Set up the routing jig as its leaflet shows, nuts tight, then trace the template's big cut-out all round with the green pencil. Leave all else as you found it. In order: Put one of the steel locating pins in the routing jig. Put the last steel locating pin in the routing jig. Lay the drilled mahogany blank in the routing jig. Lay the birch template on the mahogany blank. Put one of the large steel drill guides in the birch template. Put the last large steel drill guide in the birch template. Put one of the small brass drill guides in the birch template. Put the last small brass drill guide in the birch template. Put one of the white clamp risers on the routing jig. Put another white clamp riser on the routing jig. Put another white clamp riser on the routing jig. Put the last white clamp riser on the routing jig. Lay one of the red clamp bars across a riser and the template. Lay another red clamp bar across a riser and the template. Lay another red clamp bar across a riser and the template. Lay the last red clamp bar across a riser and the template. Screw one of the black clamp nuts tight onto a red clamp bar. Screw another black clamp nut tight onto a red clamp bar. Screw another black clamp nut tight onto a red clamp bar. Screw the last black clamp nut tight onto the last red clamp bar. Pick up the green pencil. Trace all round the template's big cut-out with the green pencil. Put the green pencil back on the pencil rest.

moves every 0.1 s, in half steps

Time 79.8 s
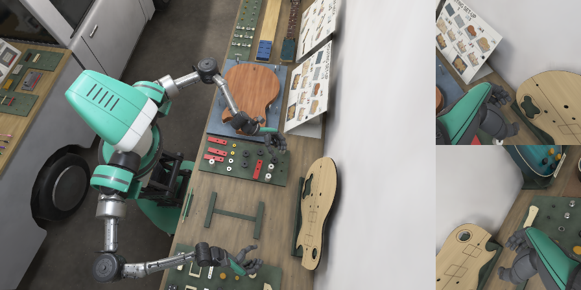C564 R520779267581535547528547416044t515517625i521576625m504576625r487576621l473578609e389753257 L549771371541552425425472440046t515483624i521423626m504422625r488423622l472421609e474750467

R576528480493506460500i500498500 L577488485493504460500i500502500m500501500e511518476
R575528484495506461500t501510498i500494499m500496499 L578490483492504462500t500504500i500499500m500501500e512522472
R577526487494506463500t500503500i500499500m500499500e560566522 L575490484493504465500t500501500m500501500e511524468
R573526486495506467500t500499500i500501500e560586532 L570492487495504467500e512524466
R559524484498504479500t500496501e555574533 L560496488496502478500
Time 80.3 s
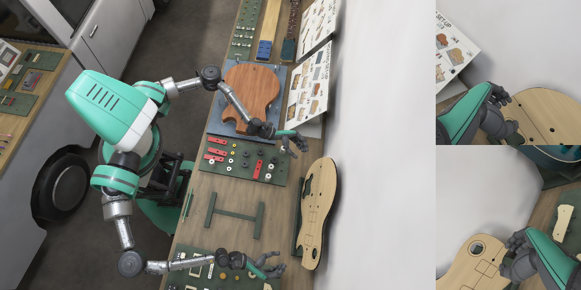C564 R541785263590509543538530413036t515522624i521572625m504573625r487575621l473577609e404766262 L570767366551532420416496445040t515481624i521426625m504425625r488425622l473423609e477755460

R546518486499504489500m500501500e544550529 L545504490497500489500
R525506493 L523500494e504516480
R507502498 L506500500
hold
hold
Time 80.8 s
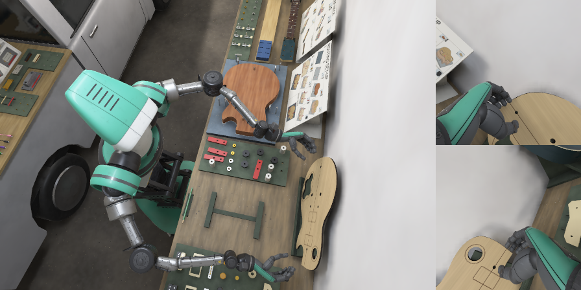C564 R547788261591505541538528412040t515519625i521574625m504574625r487575621l473577609e410773266 L577768365552529420416500445040t515481624i521426625m504425625r488425622l473423609e478758455

hold
hold
R520500497 L520502495
R539502495e539510524 L538504492
R546506492e547514530 L547506489
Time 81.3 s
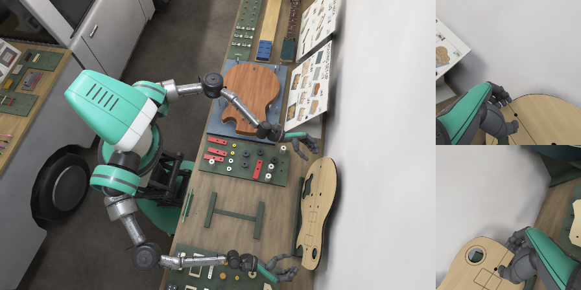C564 R551788260591504541539528412040t515519625i521574625m504574625r487575621l473577609e415774268 L581768364552529420416500445040t515481624i521426625m504425625r488425622l473423609e479758451

R543512489 L546506490
R541508489 L543504489
R538506492 L539504488
R532504499 L529504487
R526500505e530502525 L518502487
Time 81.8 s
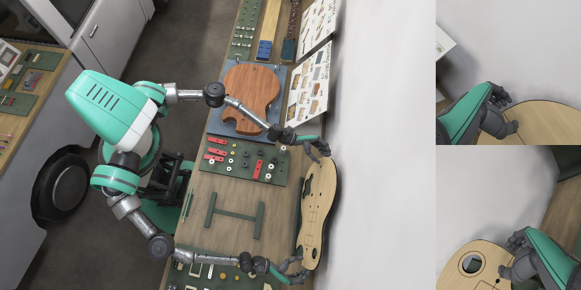C564 R562791258591504542539528412040t515519625i521574625m504574625r487575621l473577609e427773277 L592770361552529420416500446040t515480624i521426625m504425625r488425622l473423609e480758438

R517498513 L506500485
R508498515 L499500483
R502496509
hold
hold
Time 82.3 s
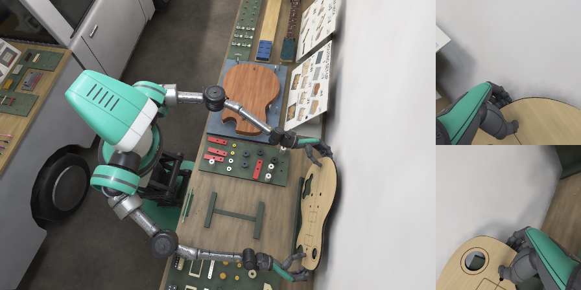C564 R565790261591505541538528412040t515519625i521574625m504574625r487575621l473577609e429774279 L593771358552529420416500445040t515480624i521426625m504425625r488425622l473423609e480758434

L498500499
hold
Rt500503500i500498500m500498500r500498500l500497500 Lt500498500i500502500m500502500r500503500l500503500
Rt500506500i500496500m500495500r500495500l500495500 Lt500495500i500504500m500505500r500505500l500505500
Li500504500r500505500l500505500
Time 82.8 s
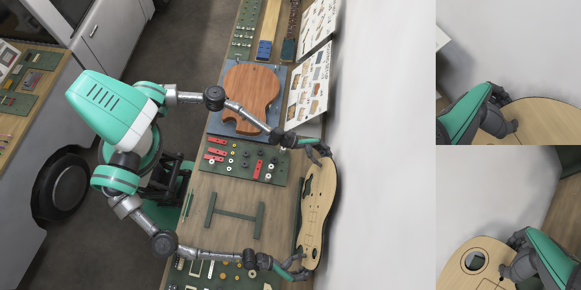C564 R565790261591505541538528412033t515523625i521571625m504571625r487572621l473574609e429774279 L592771358552529420416500445034t515478624i521428625m504429625r488428622l473426609e480758434

Rt500505500i500496500m500495500r500496500l500495500 Lt500496500i500504500m500505500r500505500l500505500
Rt500504500i500496500m500495500r500496500l500495500 Lt500496500i500504500m500505500r500505500l500505500
Rt500504500i500496500m500495500r500496500l500495500 Li500504500m500505500r500505500l500505500
Rt500504500i500496500m500495500r500496500l500495500 Lt500496500i500504500m500505500r500505500l500505500
Rt500505500i500496500m500495500r500496500l499500500 Lt500496500i500504500m500505500r500505500l500505500
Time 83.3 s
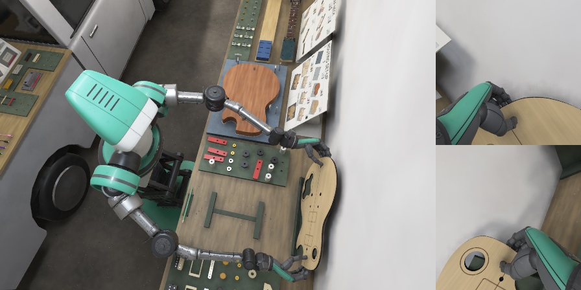C564 R565791261591505541538528412021t515529625i521566625m504564625r487566621l473568609e429774279 L593771358552529420416500445022t515472624i521434625m504436625r488436622l473433609e480758434

R499498502i500496500m500495500r500496500l500501500 Lt500496500i500504500m500505500r500505500l500499500
Rt500499500i500496500m500495500r500496500 Lt500496500i500504500m500505500r500505500
Ri500501500m500495500r500501500 Lt500501500i500504500m500505500r500505500
Rm500495500r500501500 Li500504500m500505500r500501500
Rm500497500 Li500505500m500505500
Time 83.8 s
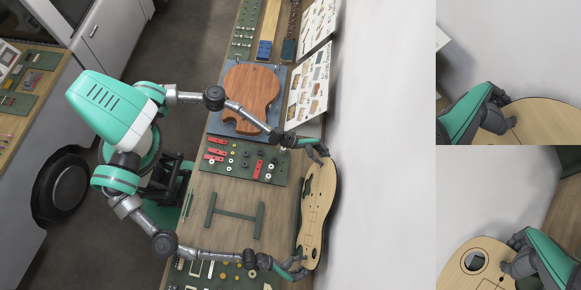C564 R565791261591505541538528412018t515529625i521565625m504558626r487565622l473569609e429774279 L593771358552529420416500445015t515472624i521440625m504443625r487440622l473431609e480758434

Rt500509498i500495499m500499499r500499500 Li500505500m500505500
Rt501517495i500491498m500498498 Li499500500m500503500
Rt502522493i500488497m500496497r500497499l500499500 Lt500491498i499503499m500501499r500502499
Rt502518494m500494497l500498500 Lt501483496i499507497m500502498r500503499l500501500
Rr500497499 Lt502479493i500511496m500504497
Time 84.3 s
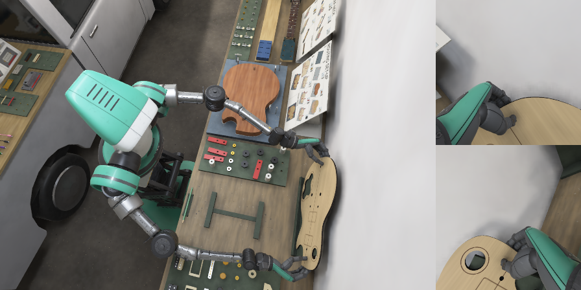C564 R565790261591504542539528412012t515533624i521562625m504558625r487564621l473569609e429774279 L592771358552529420416500445010t515468624i520442625m504445626r487440622l473431609e480758434

Lt502482494m500506497r500504499
R501492498l500498500 L500492500t502482494i500511496m501507497
R504480495 L503480497l500502500
R502462492 L502464494r501504499e501476490
R496448493499502502500 L496452493499498502500
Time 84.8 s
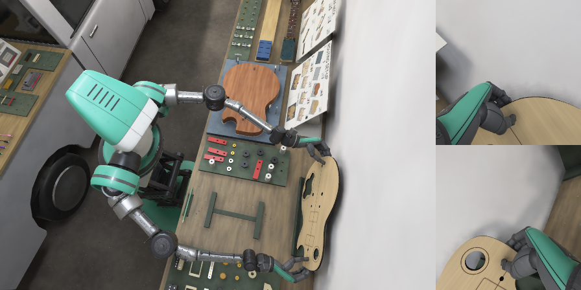C564 R565785260591505542539528412012t515533624i521562625m504558625r487564621l473568609e429771278 L593766357552529419416499446009t515468624i521443625m504446625r487441622l472432609e480756433

R480442496502500509500 L482448497502498509500
R458438502503500520500 L463450506503496520500
R444446519504498530500 L451460525504494528500
R440460541505498535500 L447476547507494533500
R447478562504496537500 L451496569507494535500e493474567
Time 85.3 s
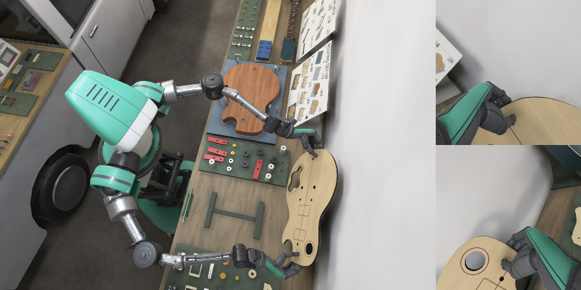C564 R553774266587523544533540415012t515533624i521562625m504558625r487563621l473568609e419757267 L582757363546543422420482443009t515468624i521443625m505446625r488442622l473432609e480747443

R456496579503496534500 L459518586507494533500e489484574
R462506589503498534500 L464528596505496533500e484494577
R466510590503498534500 L466530596505496533500e482498570
R466508590503498532500e514476508 L466524596506494531500
R465512592503498532500 L466528596508494531500
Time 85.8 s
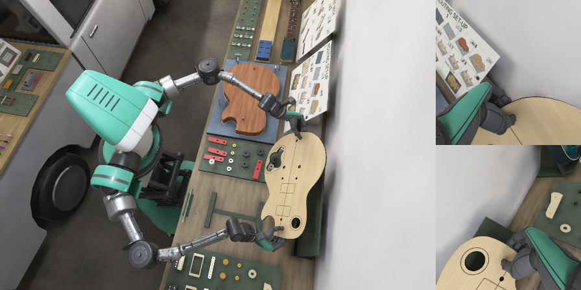C564 R542777290574546549522552418012t515533624i521562625m503558625r487564621l473568609e418751267 L571765388533558425430462439008t515468624i521443625m505446625r488442622l473432609e475746462

R466510590503498532500 L466528596508496531500
R464512588503496532500 L464532596506496531500
R466512588502496530500 L464534596506494531500
R469510587502498530500e534482526 L464532596506494531500
R469510587501498532500t503516495i499490497m501494497l500497499e539482532 L462532595508496531500
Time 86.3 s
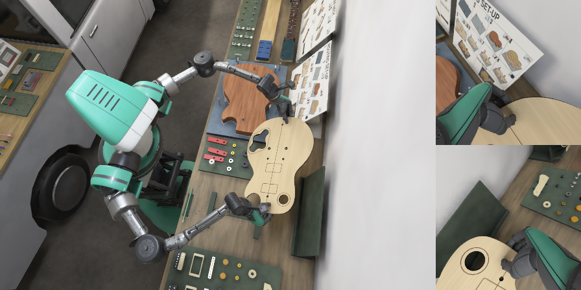C564 R533781312558561554511559420012t515533624i521562625m504558625r487563621l473568609e425747271 L562774410519567428444447436008t515468624i521443625m505446625r488442622l473432609e469747476

R468512589503498532500e543486537 L460534595508496531500
R470514591503498532500e546490542 L458534596508496531500
R472514592501498532500e545490546 L460530597508496529500
R470516591502498530500e544494548 L460532597508494529500t501483495r500504498l501502500
R468514589502498530500e545498553 L461532593506494531500
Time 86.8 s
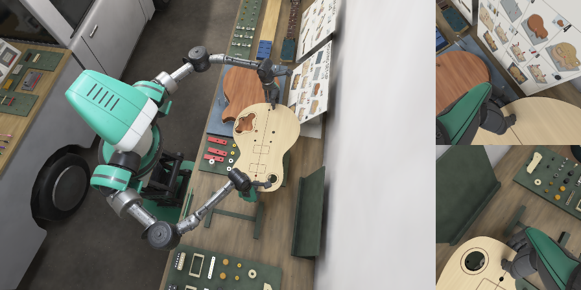C564 R523785336537573558496563423012t515533624i521562625m504558625r487563621l472567609e436745282 L550783435501573432463437432008t516467624i521442625m505446625r488442622l473433609e462748485

R467514586502496530500e543500554 L462532589506496529500
R470514581502496530500e538498555 L465530586509496527500
R474512569503498526500e533498551 L468526574507496525500
R481508553501498519500 L475520559507498521500
R486504533499500512500 L483510539505498512500
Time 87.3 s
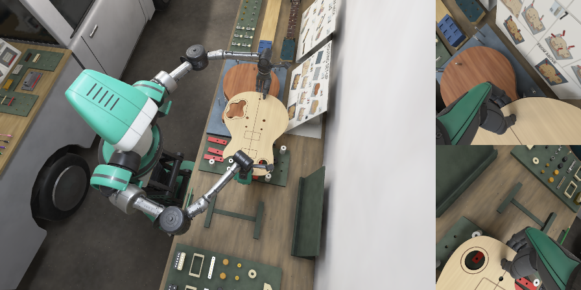C564 R515790358516577561483563425011t515534624i521562625m504557625r487563621l473567609e445745295 L540791457484573433482432429009t515468624i521442625m505446625r487442622l473433609e459749488

R492502512498500506500 L491504516
L497498503506500502500
L500498500506500500500
hold
hold
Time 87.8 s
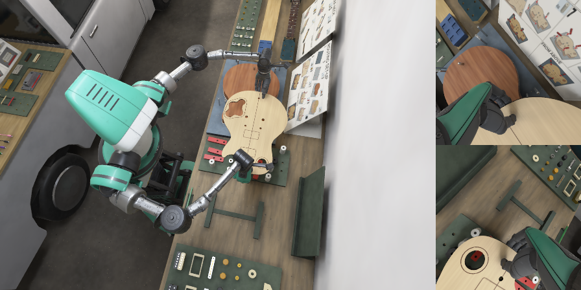C564 R514790358515577562482563425011t515533624i521562625m504557625r487563621l473567609e445746296 L539791458484573434482432429009t515468624i521442625m505446625r487442621l473433609e459750489

B500502500
B498507500
B496515500
B494523500
B492531501
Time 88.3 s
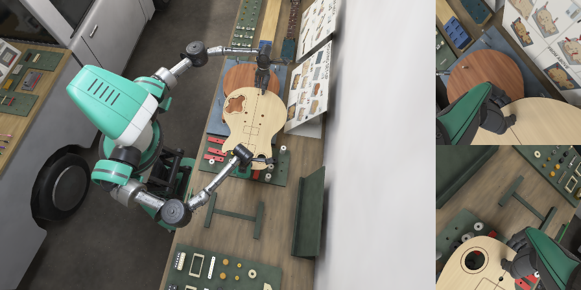C564 R514790366515577562482564425011t515533624i521562625m504557625r487563621l473567609e445746302 L539791466484574434483432428009t515468624i521442625m505446625r487442621l473433609e459750495

B490537501
B490542500
B489545500
B488547500
Rt502515495r501498500l501499500 B487548501
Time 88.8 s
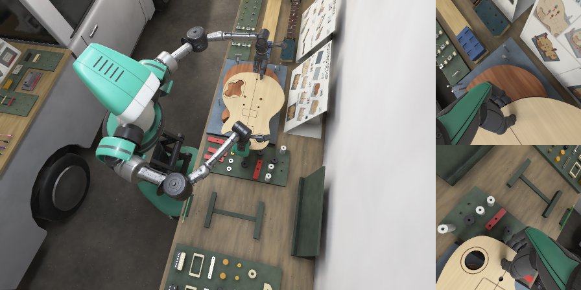C564 R514790391515577562482563425011t515533624i521562625m504557625r487563621l473567609e445746326 L539791491484573434483432429009t515468624i521442625m505446625r487442621l473433609e459750519

B487548501
B488546501
B490543500
B491538500
B492532500
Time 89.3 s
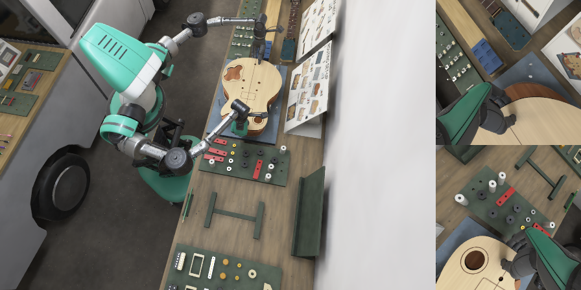C564 R514790414515578561482563425011t516533624i521562625m504557625r488562622l473567609e445746351 L538791514484573434483432429009t515468624i521442625m505446625r487442621l473433609e458750544

B493525501
B495517500
B498508500
hold
R500500492
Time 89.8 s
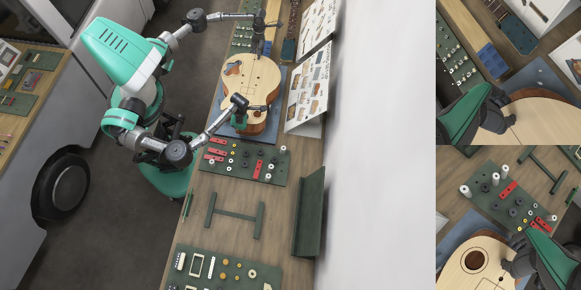C564 R514790422515577562482563425011t516533624i521562625m504557625r488562622l473567609e445746360 L538791522484573434483432429009t515468624i521442625m505446625r487442621l473433609e458750552

hold
hold
R497500503500500500500 L497500503501500498500
R496514501499500496500 L496510501501500496500
R494528498498500493500r500497499 L496522499504500495500
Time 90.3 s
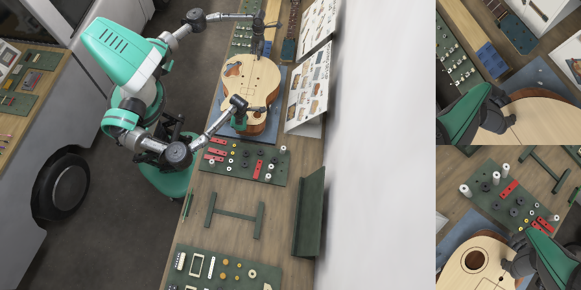C564 R513792422517577562484564425011t516533624i521562625m504557625r488562622l473567609e445747359 L538793522485573433482432429009t515468624i521442625m505446625r487442621l473433609e457750553

R496538499 L496532499504500495500
R499540502 L498538499
R498534501 L499534502
R498522501 L498524501
R496512499 L498510499t502483495i499510497r501503499l499502499
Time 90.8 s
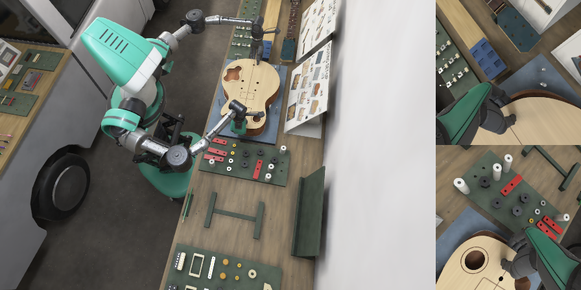C564 R513801422517576562484564425011t516534624i521562625m504557625r488562621l473567609e444751357 L538801522486573433481432429009t515468624i521442625m505446625r487442621l473433609e455753555

L498502499504500499500
hold
hold
R500496500496502501500
hold
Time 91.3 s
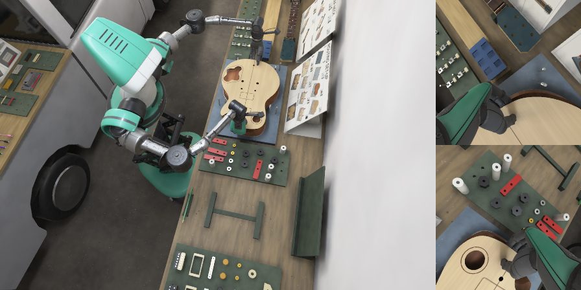C564 R513802422517577562484564425011t516533624i521562625m504557625r488562621l473567609e444751357 L537802522486574434481433429009t516467624i521441626m505446626r488442622l472433609e455753555

R501498498496500499500 L501498498
R503502497 L505500497503500497500
R503504497 L505504497
R502504499496500499500 L504506501
R502506501 L502506501502500499500
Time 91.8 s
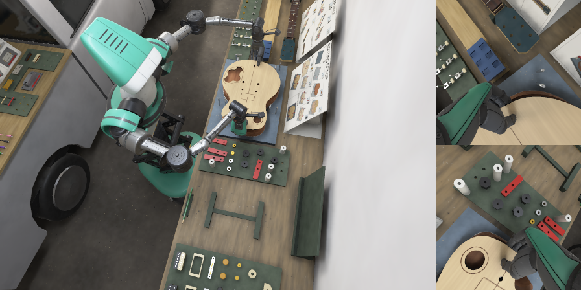C564 R514803422518577561485564424011t516533624i521562625m504557625r488562621l473567609e444752357 L539803522487574434480433429009t516468624i521441626m505446626r488442622l472433609e456754554

R500506500 L499504502i499512495m500507496l501501500
R498506499498502499500 L498504499
R498506499 L498506499
R498506499 L500506500
hold
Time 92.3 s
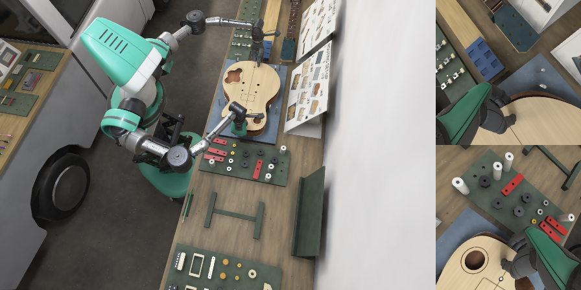C564 R514805422519577561485564425011t515533624i521562625m504557625r488562621l473567609e444753357 L539805522487574434479433429009t515468624i521442625m504446625r488442622l473433609e456754554

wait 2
Rt502513496l499500500 Lt502484495i499510497m500506497
R500500500500500500500t501506499i500495499m500497499r500499500l499500500 L500500500500500500500t501492498i500505499m500503499r500501500l500501500
Rt500499500i500500501m500501500r500501500l501500500 Lt500501500i500501500m500499500r500499500l500499500
Ri500501500l501501500 Li500499500
Rt500498500i500501500m500502500r500502500l501502500 Lt500502500m500498500r500498500l500498500
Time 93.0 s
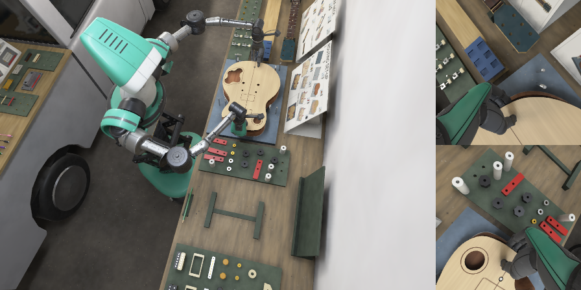C564 R514805422519576562485564425014t515532624i521563626m504558625r488563622l474568609e444753357 L539805522487573433479432429011t515469624i521440626m504445626r488441622l473432609e456754554

Rt500498500i500502500m500502500r500503500l500503500 Lt500502500i500498499m500497500r500498500l500497500
Rt500496500i500503500m500504500r500504500l500504500 Lt500504500i500497499m500496500r500496500l500496500
Rt500493500i500507500m500511500r500506500l499505500 Lt500509500i500491500m500490499r500491499l500493500
Rt500493500i500508499m500512499r500504500l499503500 Lt500509500m500487499r500491499l500495500
Rt500497501i500508500m500512500r500503500l499500500 Lt500504500m500484499l500498500
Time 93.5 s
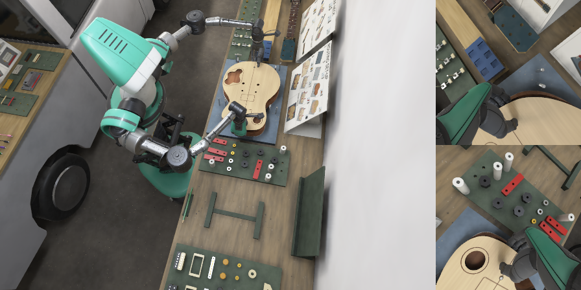C564 R514804422519577561485564425027t515525624i521568624m504566624r488569622l473573609e444753357 L539804521487574434479433429027t515478624i521435625m504438623r488433621l473425609e456754554

Ri500507500r500502500l500498500 Lt500498500i500494500m500485500r500494501l500502500
R499504496t500501500i500506501m500508502 L502506507i500494500m500486501l500504500
R497504489m500508502 L502506513m500488502
R496504484i501506501 L505506518i500495501m500491503r499496501
R497504482m499507502 L507508521
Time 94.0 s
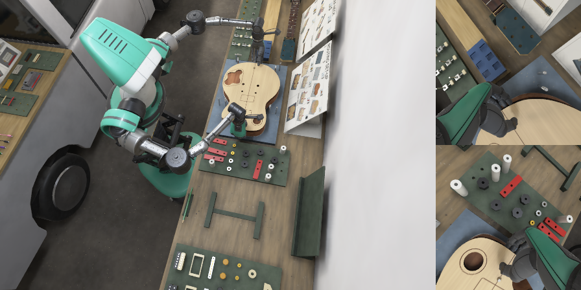C564 R513804420519577561485564425030t515525624i521570624m504570624r488570622l473571609e443753356 L539804523487574434479433429030t515475624i521432624m504428623r488430622l473429609e456754554

R498504485m499505502r500499500 L504506516i500496502m500495504
R498502485i500503501m499502502 L504498516i500502500m500505501r500502500
R496488486i500495500m500496500r500499500e496488493 L502484515i500504500m500508500r500503500
R495472490i499493500m501494499 L501466513
R496454491 L502446509
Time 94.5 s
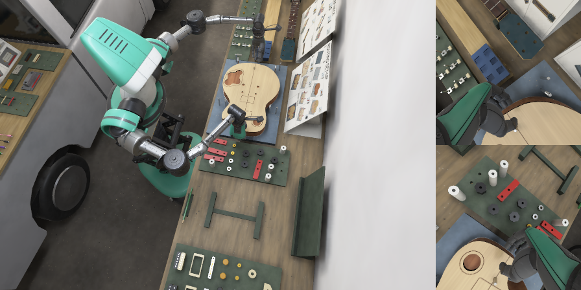C564 R513801416519577561485564425030t515526624i521570625m504570625r488569622l473571609e442751353 L540800528487574434479433429029t515475624i521431626m504431625r487431622l473429609e456753554

R498438491i500497500 L503430505
R492434477496494499500m500499500 L499432498503508497500
R482436455490486497500 L491448487509518490500
R469450435487478496500 L485466481514526487500
R461470420483472495500e456478450 L483480479515530485500e483488514
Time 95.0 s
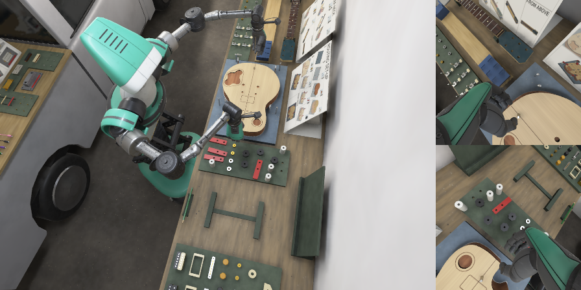C564 R507785405514581557496558419028t515525624i521568625m504569625r488569622l473571609e437744347 L538787526484580442464440428028t515475624i521432626m504431625r487431622l473429609e455750554

R458482413480470496500e448480448 L484488477515532485500
R457484411480470496500 L486492477515532485500
R457484411480470496500 L485494479515532485500
R458482413479470494500 L483492479515532485500
R456482413479470494500 L483492479515532485500
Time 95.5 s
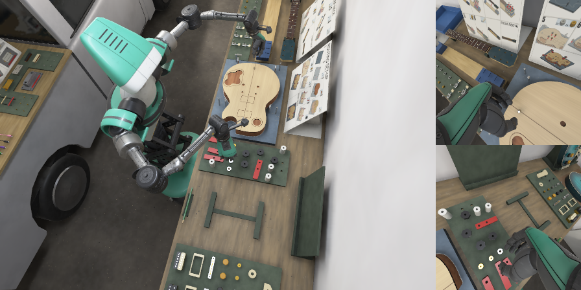C564 R496781380504590543523541412028t515525624i521568625m504569625r488569622l473571609e421742333 L534785521480589460436457436028t515475624i521432626m504431625r487431622l473429609e451748558

R453484410480470496500 L484492477515532485500
R453486410480470496500 L484492477513532485500
R455486412480470496500e419502464 L484492477513530485500
R455484412481470494500e415504471 L484494477515530484500
R453482411479470494500e415512476 L482494476515532485500
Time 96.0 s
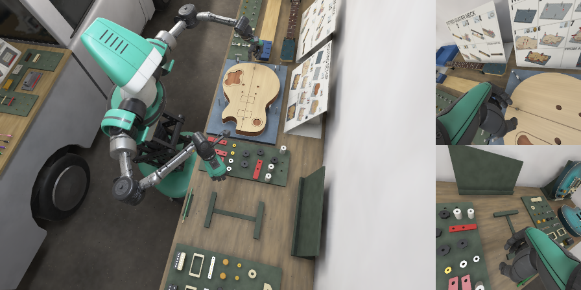C564 R483777354499597526550523417028t515525624i521568625m504569625r488569622l473571609e400743323 L530784515485596478414476454028t515475624i521432626m504431625r487431622l473429609e447749561

R452482413478470496500e416514482 L482490476515532485500
R452484415480470496500 L481494478515532485500
R455480416481470494500 L481492478515532485500
R456482414481470494500 L483494479515530485500
R460484422482472497500 L485494481512528487500
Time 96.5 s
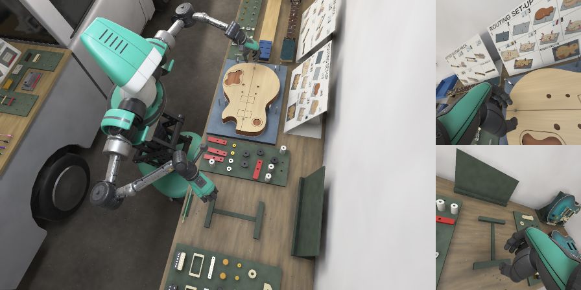C564 R470773330499600507573506431028t515525624i521568625m504569625r488569622l473571609e376748320 L526782509495600496402494480028t515475624i521432626m504431625r487431622l473429609e443749564

R466490436484478498500 L488496484510524488500
R481494459490486497500 L493498490506514493500
R492498483496494499500 L497498497503506497500
hold
hold
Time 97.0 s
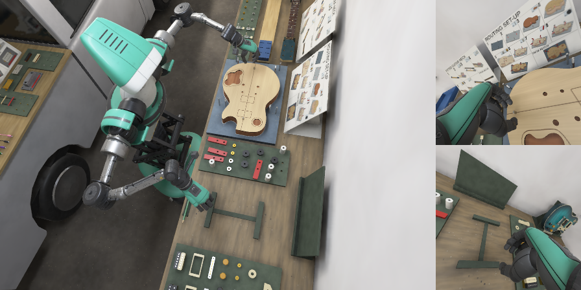C564 R467772322500600501579501438028t515525624i521568625m504569625r488569622l473571609e368751321 L524781508499600500401499489028t515475624i521432626m504431625r487431622l473429609e441750565

L500500500
Lt500501500i500498500
Lt499510502i501488502m500493501r501506497l500502500
Lt499523502i501478502m500481502r501520484l503516494
Lt500531500i502469499m501469501r502529464l506529479
Lt501528497m502470499r502521455l506529461
